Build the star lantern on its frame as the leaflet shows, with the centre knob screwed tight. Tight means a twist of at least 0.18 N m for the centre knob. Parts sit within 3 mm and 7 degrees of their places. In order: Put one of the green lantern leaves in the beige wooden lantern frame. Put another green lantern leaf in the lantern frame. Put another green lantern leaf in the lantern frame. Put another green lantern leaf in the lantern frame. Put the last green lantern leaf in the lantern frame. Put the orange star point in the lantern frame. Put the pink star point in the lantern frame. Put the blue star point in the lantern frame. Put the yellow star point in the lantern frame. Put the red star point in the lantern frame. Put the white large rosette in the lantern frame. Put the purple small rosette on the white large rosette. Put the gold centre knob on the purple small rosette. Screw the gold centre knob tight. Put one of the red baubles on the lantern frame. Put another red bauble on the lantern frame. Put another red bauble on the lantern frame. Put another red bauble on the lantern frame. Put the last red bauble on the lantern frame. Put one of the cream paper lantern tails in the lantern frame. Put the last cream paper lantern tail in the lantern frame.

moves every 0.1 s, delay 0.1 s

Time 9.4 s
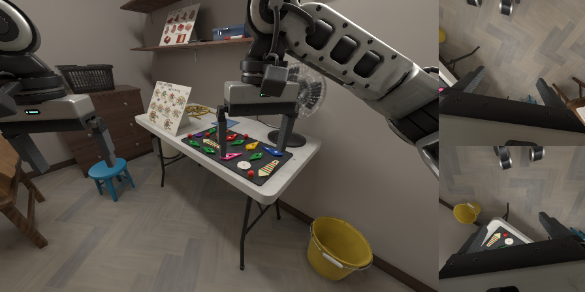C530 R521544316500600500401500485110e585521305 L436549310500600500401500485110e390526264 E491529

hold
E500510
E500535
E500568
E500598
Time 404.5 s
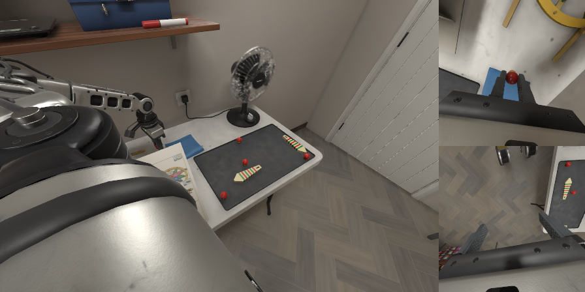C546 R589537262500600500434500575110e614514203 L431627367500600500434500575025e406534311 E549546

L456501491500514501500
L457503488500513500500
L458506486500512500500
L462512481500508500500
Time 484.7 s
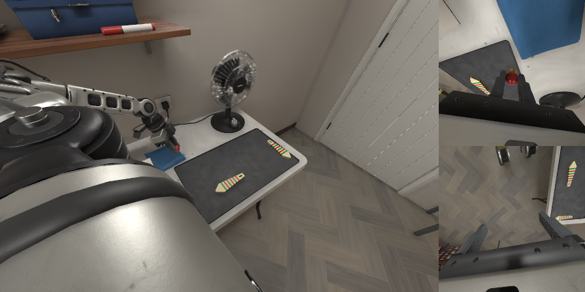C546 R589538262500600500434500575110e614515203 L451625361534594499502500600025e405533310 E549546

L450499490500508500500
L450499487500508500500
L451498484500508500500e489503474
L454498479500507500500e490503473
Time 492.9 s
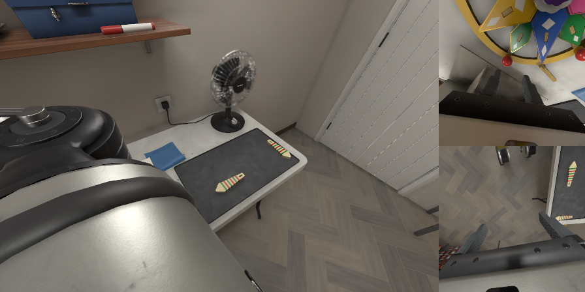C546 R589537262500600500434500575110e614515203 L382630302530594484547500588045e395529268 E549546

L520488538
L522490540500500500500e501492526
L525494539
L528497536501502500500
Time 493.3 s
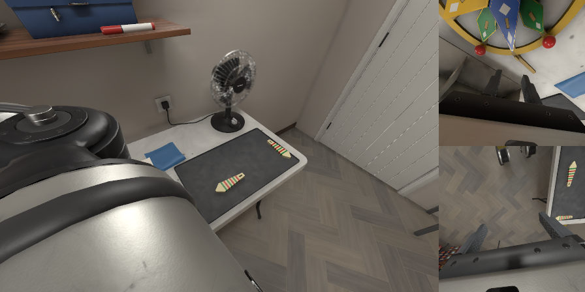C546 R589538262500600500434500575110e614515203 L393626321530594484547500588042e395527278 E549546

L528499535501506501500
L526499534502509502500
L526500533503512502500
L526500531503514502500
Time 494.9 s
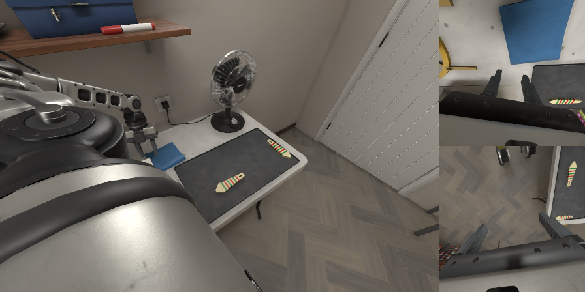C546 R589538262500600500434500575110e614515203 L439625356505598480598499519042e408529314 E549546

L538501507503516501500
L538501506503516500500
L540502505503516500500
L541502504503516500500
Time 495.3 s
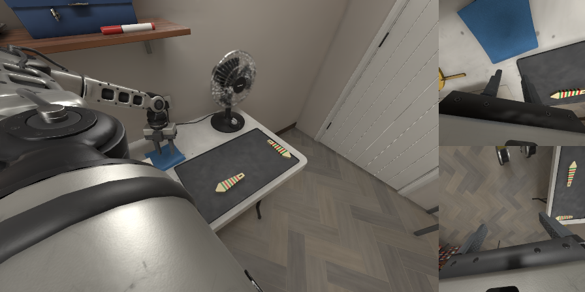C546 R589538262500600500434500575110e614515203 L456626358499599484600500495042e415531322 E549546

L540502503503516500500
L539502502503516499500
L538502501503516499500
L537502500503516499500
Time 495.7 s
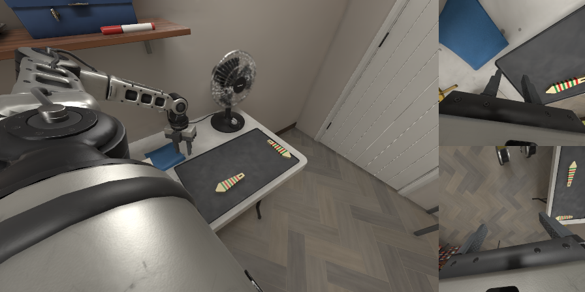C546 R589538262500600500434500575110e614515203 L473627359497599489596500470042e423534330 E549546

L535502497502516498500
L533503494502516498500
L531504492502516498500
L530504491502516498500
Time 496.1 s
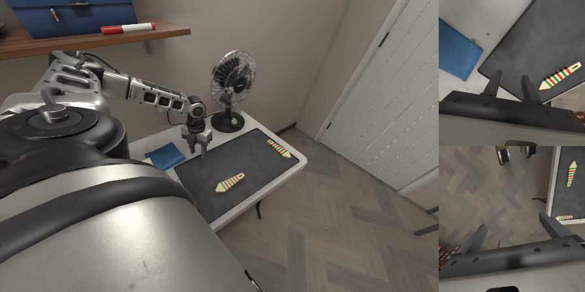C546 R589538262500600500434500575110e614515203 L486628356497600492587499451042e431537335 E549546

L529504490503517498500
L528504488503517497500
L528505485502516497500e518503509
L530507483502516498500
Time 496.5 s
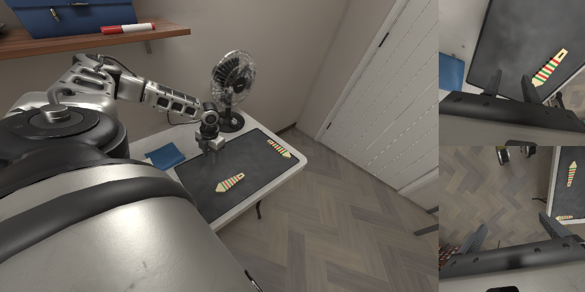C546 R589537262500600500434500575110e614515203 L498630351499600496572498430042e438539339 E549546

L534508482502515499500
L536510480502513499500
L537514480502509499500
L535517481501505499500
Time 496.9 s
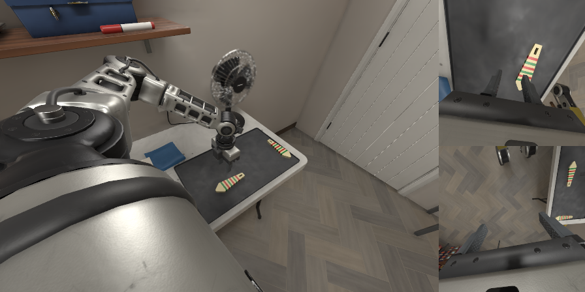C546 R589537262500600500434500575110e614515203 L514634342500600500557500418042e452543343 E549546

L527517487
L518515494
L509509498
hold
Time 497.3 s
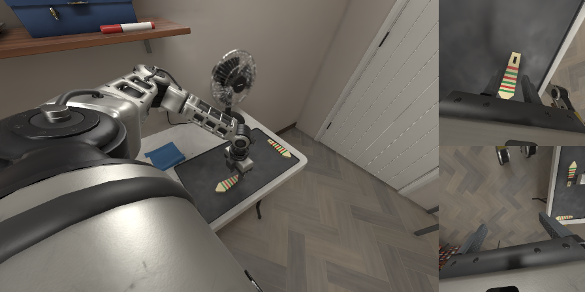C546 R589537262500600500434500575110e614515203 L522641339500600500556500417042e461547344 E549546

hold
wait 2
L500501500
L500503501
L500505502
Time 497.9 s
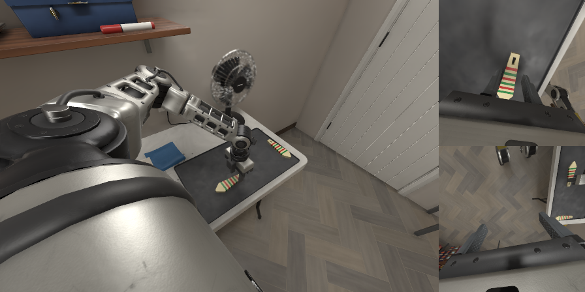C546 R589537262500600500434500575110e614515203 L522641339500600500556500417042e461548344 E549546

L500506502
L500506502
L500506501
L500506500
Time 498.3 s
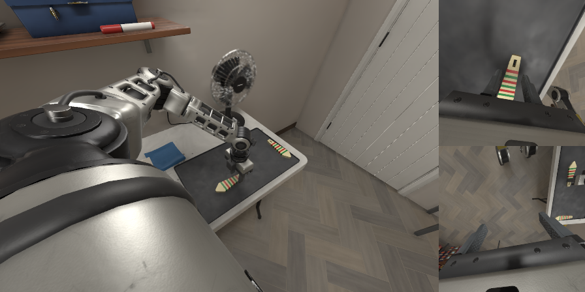C546 R589537262500600500434500575110e614515203 L522644340500600500556500417042e462549344 E549546

L500506500
L500506500
L500506500
L500505501
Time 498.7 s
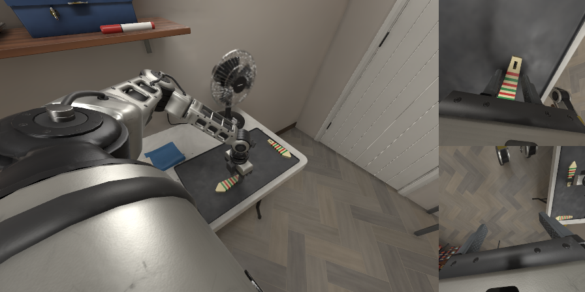C546 R589537262500600500434500575110e614515203 L522646340500600500556500417042e463550344 E549546

L500504501
hold
hold
hold
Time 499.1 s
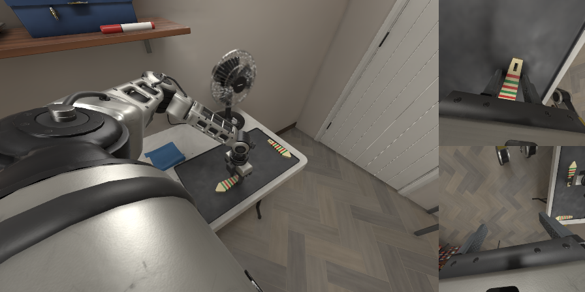C546 R589537262500600500434500575110e614515203 L522647340500600500556500417042e463551343 E549546

hold
L500500500500500500460
L500500500500500500460
L500500500500500500468
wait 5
L500487500
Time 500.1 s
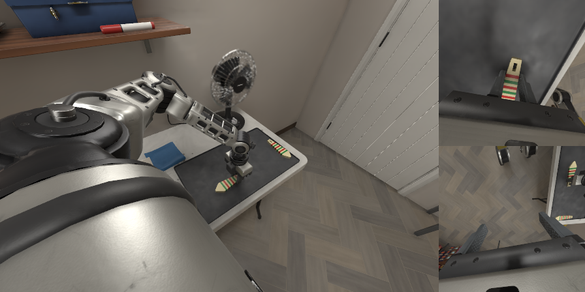C546 R589537262500600500434500575110e614515203 L522647340500600500556500417028e463551343 E549546

L499473500500499500500
L494466505500495500500
L488466511500490501500
L480475516499485500500
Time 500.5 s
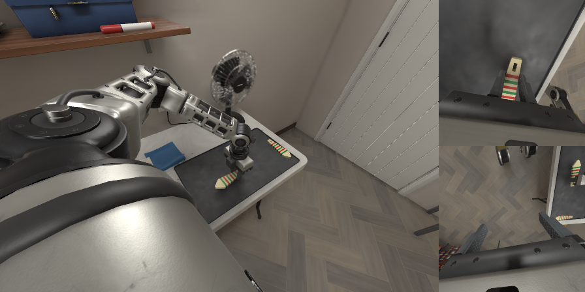C546 R589537262500600500434500575110e614515203 L520634342500600500562500421028e456544344 E549546

L472487518499481500500e473487495
L469494519500479500500
L470496520500478501500
L470499519500479501500
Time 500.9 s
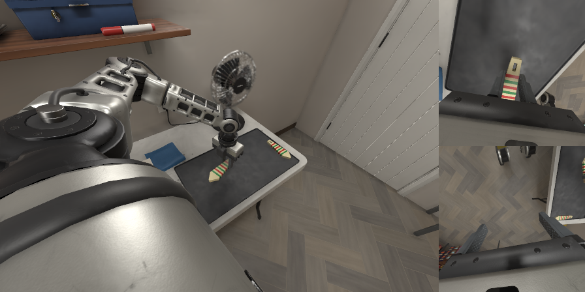C546 R589538262500600500434500575110e614515203 L507631350500600499583499444028e445541341 E549546

L469500518500479500500
L467500516500479500500
L467499515500479500500
L467498514500479500500
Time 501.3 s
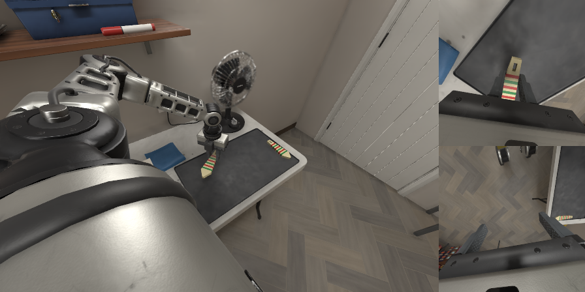C546 R589538262500600500434500575110e614515202 L495631357500600500595499469028e435539337 E549546

L468498512500478501500
L467499509500479501500
L467500506500479500500
L465500505500479500500
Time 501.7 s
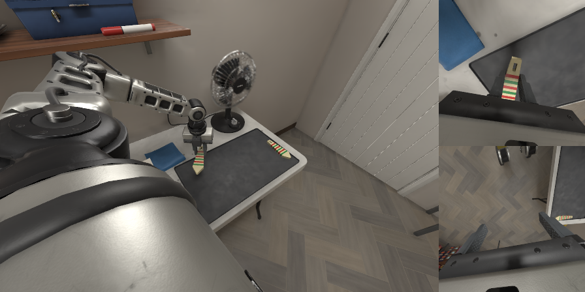C546 R589538262500600500434500575110e614515202 L479630362500600500600500506028e426536332 E549546

L464499506500479500500
L464499505500479500500
L465499504500479500500e483496485
L465499504500479501500
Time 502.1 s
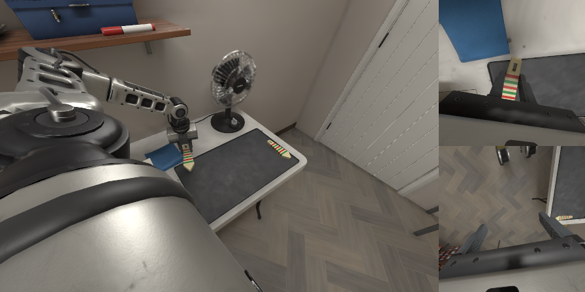C546 R589538262500600500434500575110e614515203 L463629364501600500593500537028e418532326 E549546

L465498506500479501500
L465498505500478500500
L464500504500478500500
L464500503500479500500e489496488
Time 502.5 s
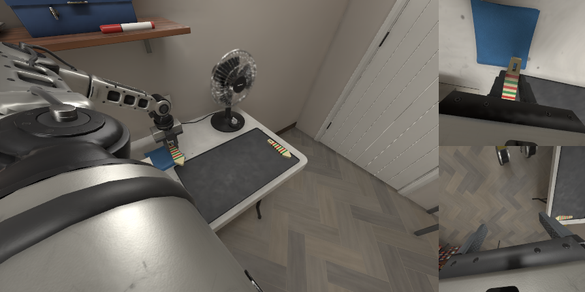C546 R589537262500600500434500575110e614515203 L448628366500600500576500565028e413529320 E549546

L464500503500479500500e490498488
L465501504500479500500
L464502504500479501500
L466500503500479501500
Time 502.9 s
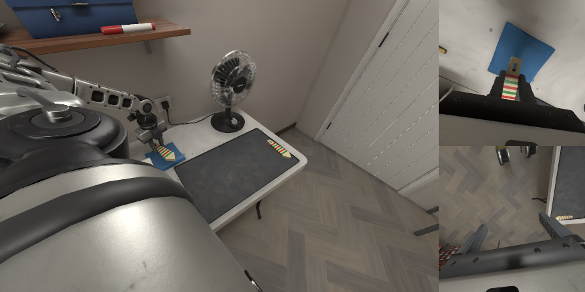C546 R589538262500600500434500575110e614515203 L432629368500600500551500586028e410529316 E549546

L467500501500479500500
L469501499501479500500
L471501498500479500500
L472500496500479500500
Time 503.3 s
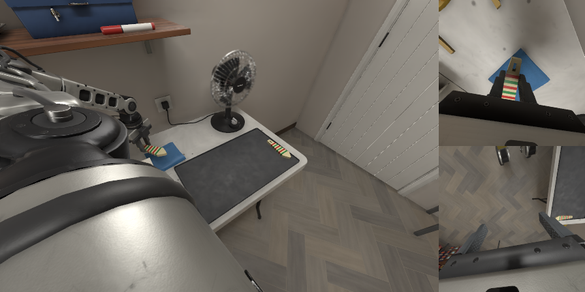C546 R589537262500600500434500575110e614515203 L420629368500600500525500597028e408528313 E549546

L474500496500479500500
L474501494500479500500
L474501494500478500500e495502493
L472501494500478501500
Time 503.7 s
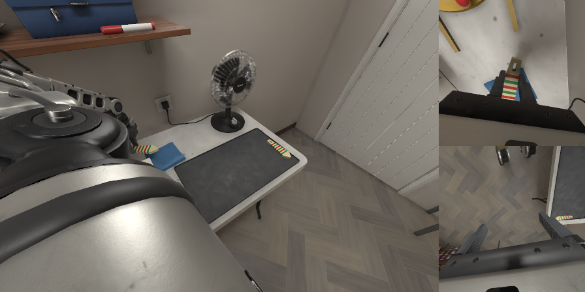C546 R589538262500600500434500575110e614515203 L408630366500600500493500600028e406528311 E549546

L470502493500479500500
L465504491500479500500
L461506491500480500500
L456510489500485500500
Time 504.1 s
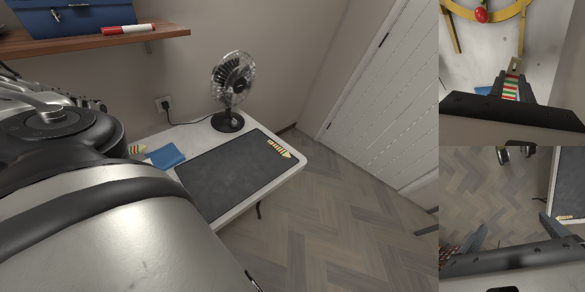C546 R589538262500600500434500575110e614515203 L391632362500600500458500591028e405530309 E549546

L454514486500492500500
L465515488500497501500
L479514493e496528489
L488513495e495532483
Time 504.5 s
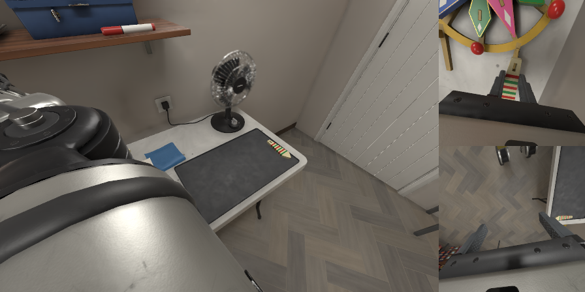C546 R589538262500600500434500575110e614515202 L376637357500600500451500587028e404540306 E549546

L494510496e498521489
hold
L500500500500500500500
hold
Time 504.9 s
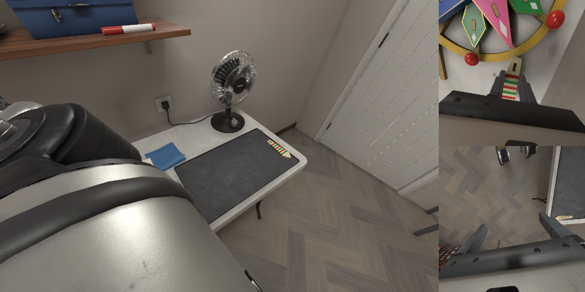C546 R589538262500600500434500575110e614515203 L375640356499600500451500587028e403545303 E549546

L500500500
L500503500
L500506499
L500506500
